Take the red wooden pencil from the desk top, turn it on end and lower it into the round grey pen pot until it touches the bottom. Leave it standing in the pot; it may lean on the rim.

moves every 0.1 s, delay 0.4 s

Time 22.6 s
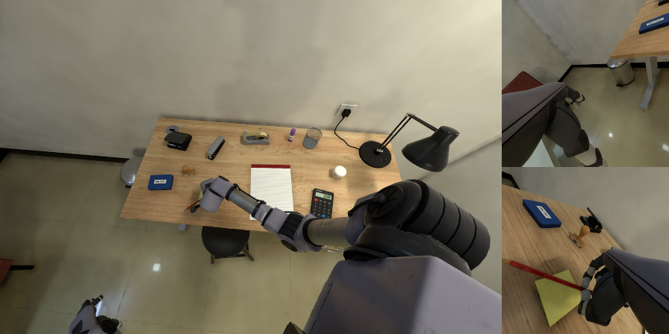C563 R452720325500600501461499592000t515537608i521553609m505545564r488542557l472539553e537652271 L379705212500600500582500442096t515512623i526395624m505394625r484394622l460398603e472652164 E446563

R520479518504499495500
R521479518504499494500
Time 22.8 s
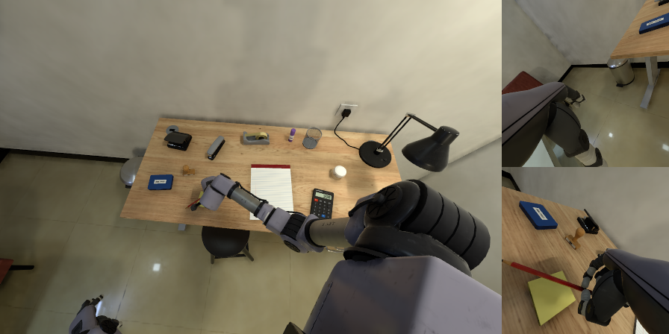C563 R454717326502600502461499592000t515537608i521553609m505545564r488542557l472539553e539652271 L379705212500600500582500442096t515512623i526395624m505394625r484394622l460398603e472652164 E446563

R523481519504499494500
R524483521505499493500
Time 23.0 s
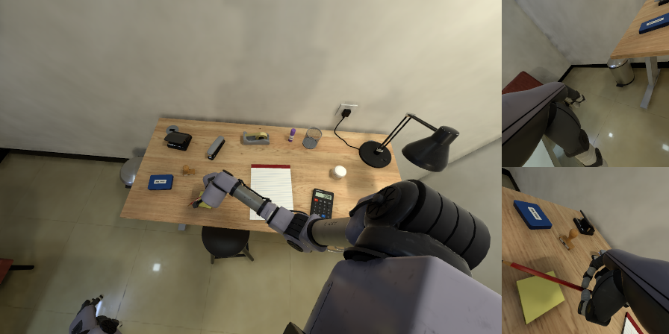C563 R458711329505600505461498592000t515537608i521553609m505545564r488542557l472539553e541653272 L379705212500600500582500442096t515512623i526395624m505394625r484394622l460398603e472652164 E446563

R527484522506499493500
R529484523506499493500
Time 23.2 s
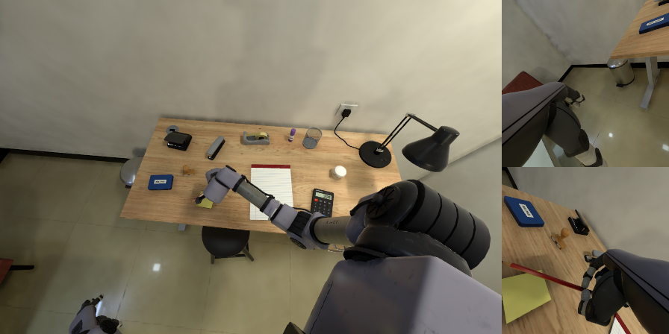C563 R461708332508599507460497592000t515537608i521553609m505545564r488542557l472539553e544653273 L379705212500600500582500442096t515512623i526395624m505394625r484394622l460398603e472652164 E446563

R532484523506499492500
R534483522506499492500
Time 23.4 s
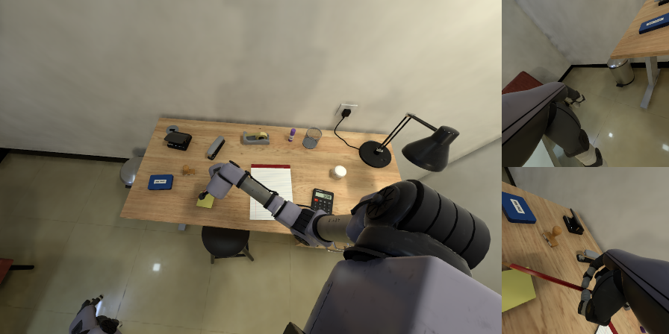C563 R467703337513599510459496591000t515537608i521553609m505545564r488542557l472539553e547653276 L379705212500600500582500442096t515512623i526395624m505394625r484394622l460398603e472652164 E446563

R536482523506499492500
R537484524506499491500
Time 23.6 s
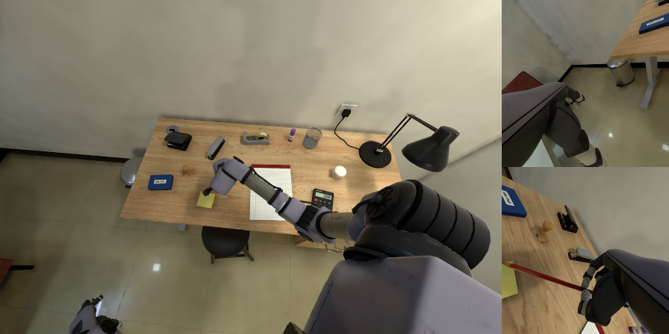C563 R473699342517597515458494591000t515537608i521553609m505545564r488542557l472539553e551653279 L379705212500600500582500442096t515512623i526395624m505394625r484394622l460398603e472652164 E446563

R537486526507499491500
R536489526507499491500
